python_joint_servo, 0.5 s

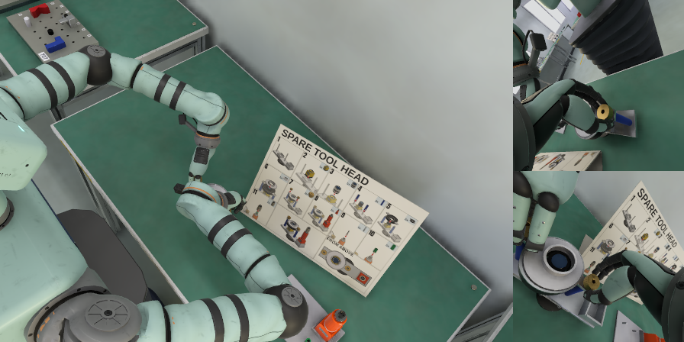R joints 64 40 -77 118 63 -107 130, 425 -67 131, 0 0 -100, 100 -6 0, 30, tips 13 18 104, 20 61 105, 6 61 105. L joints 75 36 -80 78 146 -89 -68, 422 59 132, 0 0 -100, 78 63 0, 30, tips 13 -18 105, 20 -60 106, 5 -60 105. Torso joints 319. Base. Camera 88 -429 1080, 42 36 -83, 75 -65 10
right.servo_j([1.113, 0.693, -1.350, 2.056, 1.107, -1.874, 2.268])
right.gripper.move(0.030)
right.move_thumb(0.013, 0.018, 0.104)
right.move_index(0.020, 0.061, 0.105)
right.move_middle(0.006, 0.061, 0.105)
left.servo_j([1.303, 0.629, -1.397, 1.354, 2.545, -1.554, -1.188])
left.gripper.move(0.030)
left.move_thumb(0.013, -0.018, 0.105)
left.move_index(0.020, -0.060, 0.106)
left.move_middle(0.005, -0.060, 0.105)
torso.move(0.319)
base.move(0.000, 0.000, 0.000)

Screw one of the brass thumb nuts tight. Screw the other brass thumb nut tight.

right.servo_j([1.114, 0.715, -1.350, 2.069, 1.067, -1.780, 2.141])
right.move_thumb(0.012, 0.017, 0.104)
right.move_index(0.020, 0.060, 0.105)
right.move_middle(0.005, 0.061, 0.105)
left.move_index(0.020, -0.061, 0.105)
